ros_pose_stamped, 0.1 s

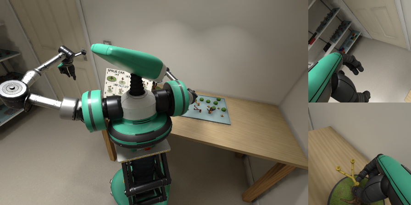R 643 -242 93, 2 39 -92, 100 -8 -1, 4, tips 15 33 125, 16 58 126, 7 45 63, -11 43 56, -22 42 51. L 475 368 331, 0 0 -100, -85 -53 0, 45, tips 15 -16 124, 24 -76 125, 6 -77 125, -10 -40 66, -21 -39 59. Base. Camera -513 91 835, 74 -23 -63, -28 -96 3
right_pose: {position: {x: 0.6430, y: -0.2425, z: 0.0935}, orientation: {x: -0.722, y: -0.663, z: -0.143, w: 0.139}}
right_gripper: {position: 0.0038}
right_thumb: {thumb_x: 0.0150, thumb_y: 0.0329, thumb_z: 0.1245}
right_index: {index_x: 0.0157, index_y: 0.0583, index_z: 0.1260}
right_middle: {middle_x: 0.0066, middle_y: 0.0451, middle_z: 0.0628}
right_ring: {ring_x: -0.0106, ring_y: 0.0429, ring_z: 0.0558}
right_little: {little_x: -0.0222, little_y: 0.0422, little_z: 0.0509}
left_pose: {position: {x: 0.4752, y: 0.3684, z: 0.3311}, orientation: {x: -0.875, y: 0.485, z: 0.002, w: 0.002}}
left_gripper: {position: 0.0454}
left_thumb: {thumb_x: 0.0153, thumb_y: -0.0164, thumb_z: 0.1241}
left_index: {index_x: 0.0238, index_y: -0.0764, index_z: 0.1250}
left_middle: {middle_x: 0.0063, middle_y: -0.0770, middle_z: 0.1251}
left_ring: {ring_x: -0.0102, ring_y: -0.0403, ring_z: 0.0660}
left_little: {little_x: -0.0212, little_y: -0.0387, little_z: 0.0593}
base: {forward: 0.0000, left: 0.0000, turn_left: 0.000}

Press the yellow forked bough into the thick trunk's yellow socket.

right_pose: {position: {x: 0.6432, y: -0.2425, z: 0.0986}, orientation: {x: -0.720, y: -0.664, z: -0.144, w: 0.140}}
right_gripper: {position: 0.0056}
right_thumb: {thumb_x: 0.0150, thumb_y: 0.0314, thumb_z: 0.1245}
right_index: {index_x: 0.0157, index_y: 0.0602, index_z: 0.1260}
right_middle: {middle_x: 0.0065, middle_y: 0.0451, middle_z: 0.0627}
right_ring: {ring_x: -0.0108, ring_y: 0.0431, ring_z: 0.0554}
right_little: {little_x: -0.0218, little_y: 0.0422, little_z: 0.0511}
left_pose: {position: {x: 0.4751, y: 0.3685, z: 0.3310}, orientation: {x: -0.875, y: 0.485, z: 0.002, w: 0.002}}
left_gripper: {position: 0.0455}
left_thumb: {thumb_x: 0.0153, thumb_y: -0.0159, thumb_z: 0.1238}
left_index: {index_x: 0.0238, index_y: -0.0761, index_z: 0.1250}
left_ring: {ring_x: -0.0102, ring_y: -0.0403, ring_z: 0.0661}
left_little: {little_x: -0.0209, little_y: -0.0388, little_z: 0.0593}
base: {forward: 0.0001, left: -0.0001, turn_left: 0.000}
